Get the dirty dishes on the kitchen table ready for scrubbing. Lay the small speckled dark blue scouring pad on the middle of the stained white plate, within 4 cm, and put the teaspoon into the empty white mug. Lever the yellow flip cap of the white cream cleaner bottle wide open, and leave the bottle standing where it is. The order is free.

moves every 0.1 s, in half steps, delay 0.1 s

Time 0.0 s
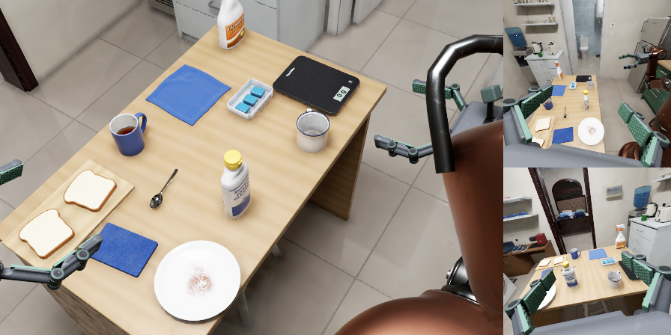C553 R562682419423526559559490580138e643746373 L432641347550538577574527439138e414674232

hold
L498512505499494498500
L496532515496486497500
L491560527492474493500
L488578538489466492497
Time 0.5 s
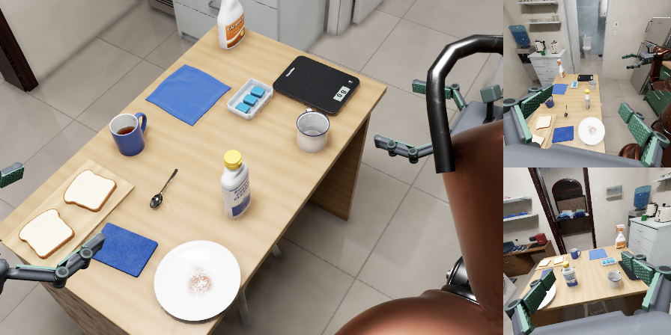C553 R562682419423526559559490580138e643746373 L432644348547539579577525442138e414675231

L486592543487460491500
L485596546487458491500
L485600546486458489500
L484598544487456488500
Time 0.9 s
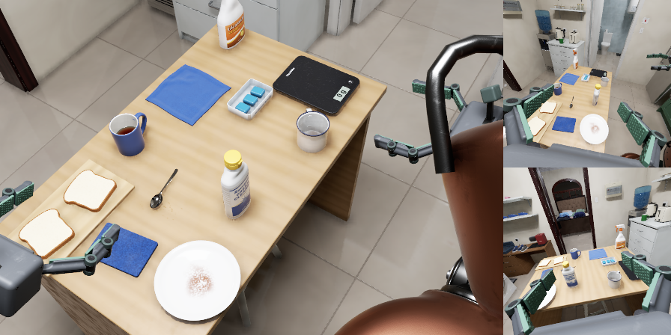C553 R562682419423526559559490580138e643746373 L429661356529543585590516461135e414677226

L484598544486456489500
L485598546487456491497
L485598546487458491500
L485600546487458491495
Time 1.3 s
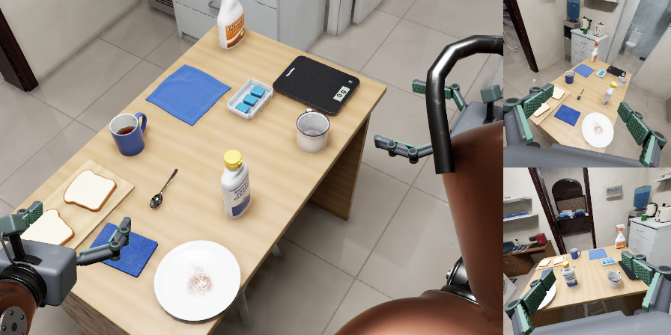C553 R562682419423526559559490580138e643746373 L427678364509549587599508485134e415675225

L484598544486456489500
L484596544486456489500
L485598546484456490500
L485598546485456492500
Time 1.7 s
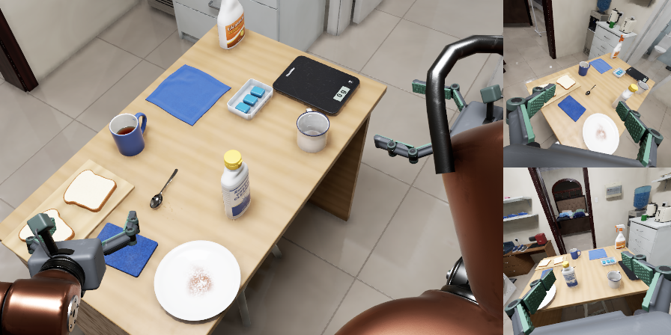C553 R562682419424526559559490580138e643746373 L424696372491556582599500511130e415672232

L485598546485456492500
L484598544487454491497e510506596
L484598544486454489500e514512600
L484598544486454489496e520520606
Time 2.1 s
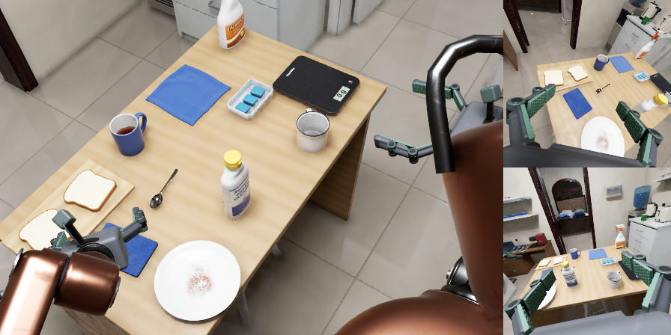C553 R562682419424526559559490580138e643746373 L421714380474564573593496536128e415672246

L484598544485456492500e526526610
L486598543485456492500e531528607
L487598545485456492500
L486598543486456489500
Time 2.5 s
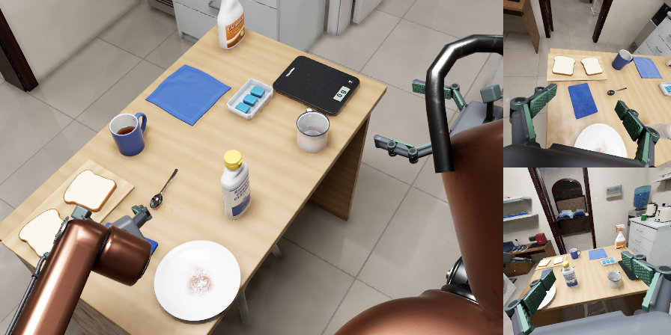C553 R562682419424526559559490580138e643746373 L418731388461572558580495560126e419676264

L486600543486456489497
L486600543487456491500
L488596542487458491500
L489592541487460493500
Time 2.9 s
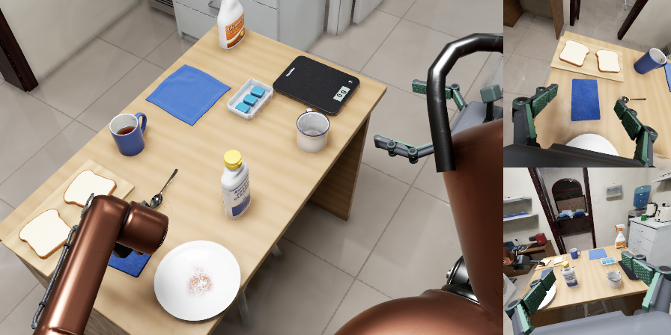C553 R562682419424526559559490580138e643746373 L416749396453579540561496579123e428684283

L492578533487466493500
L494560523491474496500
L496534513495484498500
L498516505499492498500
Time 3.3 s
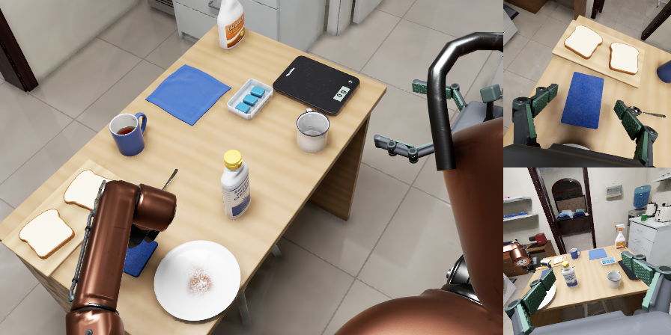C553 R562682419424526559559490580138e643746373 L414762402450583524544500590123e441691299

hold
hold
hold
L495522503500500500495
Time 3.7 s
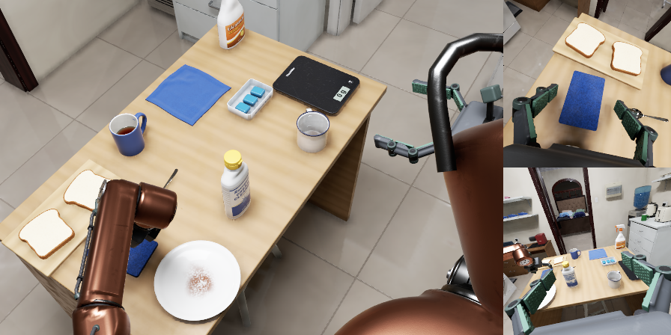C553 R562682419423526559559490580138e643746373 L414763403450583523542500591123e443692302

L489544505500500500493
L487560506
L489556505
L495544503501500502500
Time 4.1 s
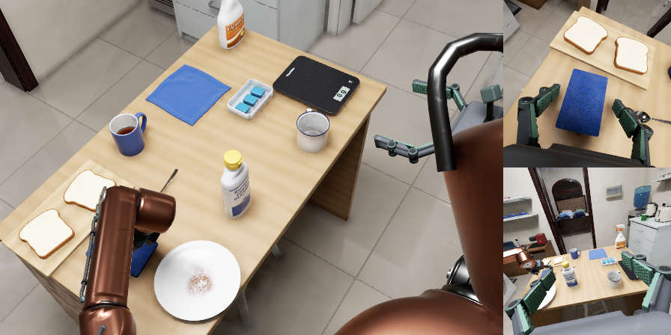C553 R562682419423526559559490580138e643746373 L413771404450584523542500591116e445695303

L496536502
L500524500
hold
hold
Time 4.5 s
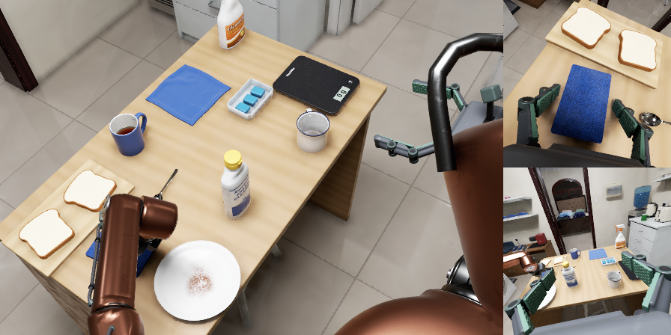C553 R562682419423526559559490580138e643746373 L412777404450583523542500591116e448699305

L499498498500500500474
hold
hold
L500498500
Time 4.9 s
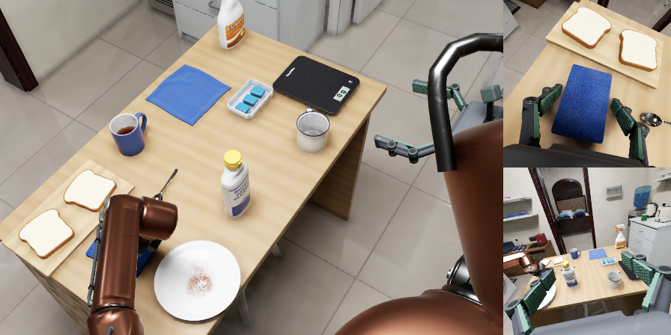C553 R562682419423526559559490580138e643746373 L412777404450583523542500591105e448700304

hold
hold
hold
hold
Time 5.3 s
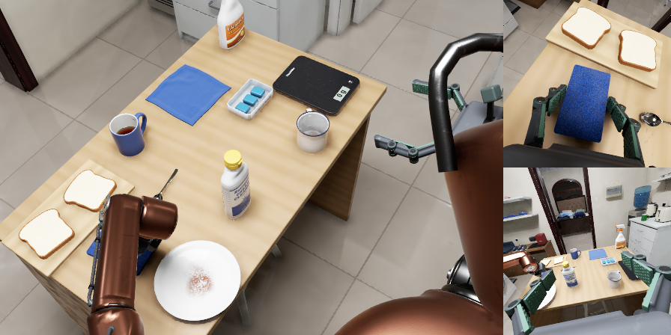C553 R562682419423526559559490580138e643746373 L412777404450583523542500591091e448699304

hold
hold
L500474500500508500500
L502448499500518500500
L514426493500530500500
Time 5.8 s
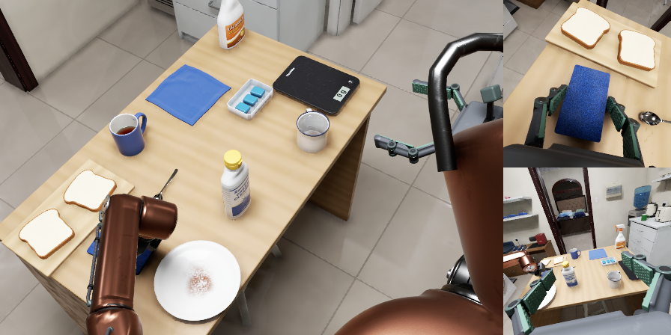C553 R562682419423526559559490580138e643746373 L412775404450583524544500590090e447699304

L536428482500538500500
L567454469499542498500
L592480456499544498500
L612502446499544498500
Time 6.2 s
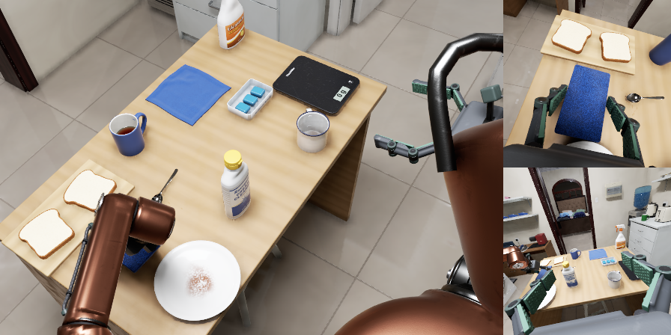C553 R562682419423525559559490580138e643746373 L419764401457583535563500578090e436693294

L617508443499544498500
L619510443499544498500
L617510443499544498500
L613510445499542498500
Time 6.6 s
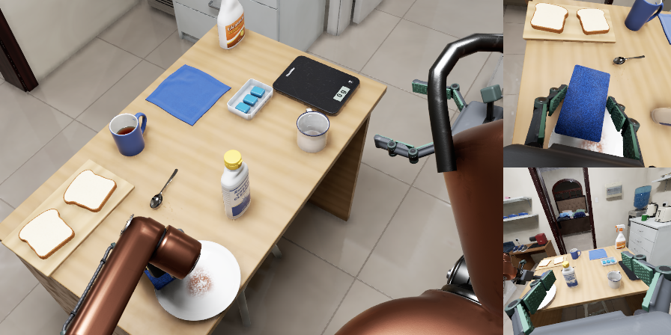C553 R562682419423525559559490580138e643746373 L440765391468583546581500558090e428692283

L605508450497540499500
L583506461497532499500
L560504472497522499500
L532504484499512498500
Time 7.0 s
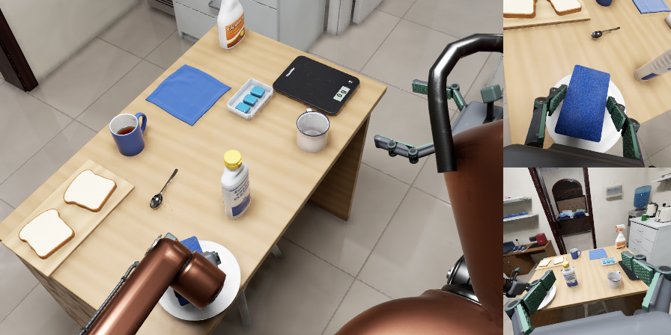C553 R562682419423526559559490580138e643746373 L457766383478583551592501538090e425693277

hold
hold
hold
hold
L502516499
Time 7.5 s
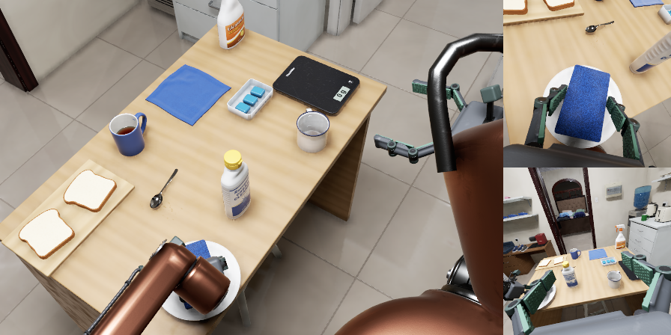C553 R562682419423526559559490580138e643746373 L459766382481583552594500535090e425693276

L504532498e502512504
L503542496
L501534497500500500524
L499520498
